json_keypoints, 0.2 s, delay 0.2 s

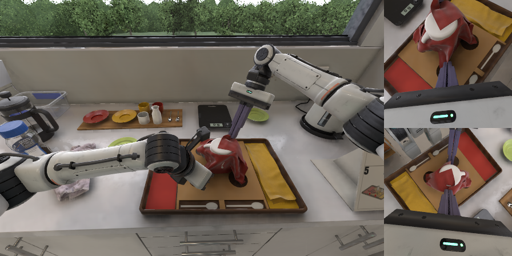R 549 -171 117, -29 32 -90, 75 67 0, 2. L 443 -58 35, 36 -38 -85, -72 -69 0, 2. Base. Head -3 39. Camera 155 -4 470, 78 -4 -63, -5 -100 0
{"right": {"points": [582.9, -210.3, 225.5, 540.5, -178.6, 117.2, 556.6, -164.2, 117.3]}, "left": {"points": [399.5, -12.7, 137.6, 435.0, -65.4, 35.2, 450.9, -50.3, 35.3]}, "base": [0.0, 0.0, 0.000], "head": [-0.053, 0.680]}

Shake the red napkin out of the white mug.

{"right": {"points": [582.7, -209.9, 217.8, 541.0, -177.8, 109.5, 555.9, -164.4, 109.6]}, "left": {"points": [398.6, -11.6, 137.7, 434.7, -63.6, 35.3, 449.2, -49.8, 35.3]}, "base": [0.0, 0.1, 0.001]}
